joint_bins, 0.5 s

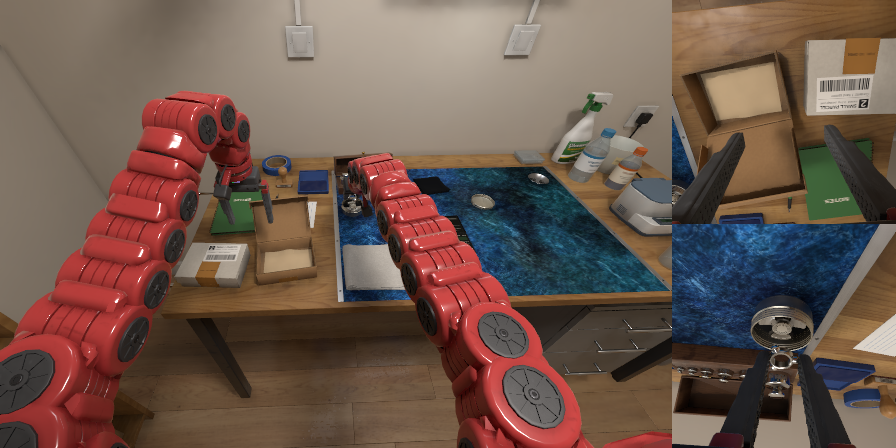R joints 8 31 -10 0 -3 -18 7, 890 -81 818, 62 7 -78, -11 99 0, 28. L joints 40 35 -25 6 11 -40 15, 691 180 911, 7 0 -100, 0 100 0, 80. Torso joints 507. Camera 168 -3 1378, 73 -3 -69, -4 -100 0

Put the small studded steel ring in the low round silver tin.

131 125 126 128 123 131 130 139 128 128 128 128 128 128 128 255 128
